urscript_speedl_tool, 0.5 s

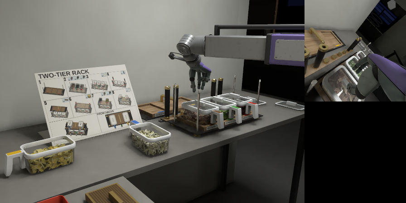R 203 295 1284, 3 100 1, 64 -2 77, 39, tips 15 21 122, 24 76 123, 6 75 122, -8 30 74, -18 31 64. Base. Camera 1274, 0 27 96, 100 0 0

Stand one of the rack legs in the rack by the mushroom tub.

speedl(in_tool([0.098, 0.021, -0.056, 0.02, 0.02, -0.68]), a=5)
rq_move(145)
set_thumb([0.000, 0.000, 0.000])
set_index([0.000, -0.002, 0.000])
set_middle([0.002, 0.000, 0.000])
set_ring([0.000, 0.000, 0.003])
set_little([0.000, 0.001, 0.006])
set_base([0.000, 0.000, 0.000])
